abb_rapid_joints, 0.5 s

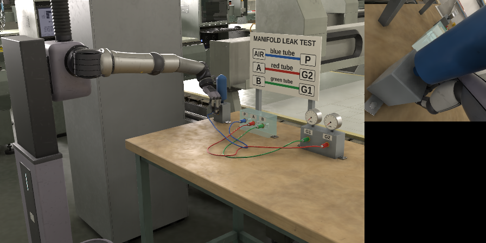R joints 86 3 54 21 89 91 -66, 621 -201 54, -5 0 -100, -10 -99 1, 6, tips 8 29 103, 14 48 105, 3 48 106, -9 37 47. Torso joints 780. Base. Camera -589 -1629 569, 56 78 -29, 80 -59 -4
MoveAbsJ [85.7,2.9,54.3,20.8,89.0,91.3,-66.2], vmax, fine, tool0;
g_MoveTo 6.0;
Set_thumb [8.3,29.5,103.3];
Set_index [13.6,48.4,105.3];
Set_middle [3.3,47.8,106.1];
Set_ring [-9.1,36.6,47.1];
Set_torso [779.5];
Set_base [0.0,0.0,0.0];

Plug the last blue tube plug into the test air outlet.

MoveAbsJ [90.3,9.8,54.1,36.9,88.5,90.5,-58.2], vmax, fine, tool0;
g_MoveTo 0.0;
Set_thumb [16.0,58.4,88.8];
Set_index [16.1,31.3,98.3];
Set_middle [4.0,30.9,96.5];
Set_base [0.4,0.1,0.1];
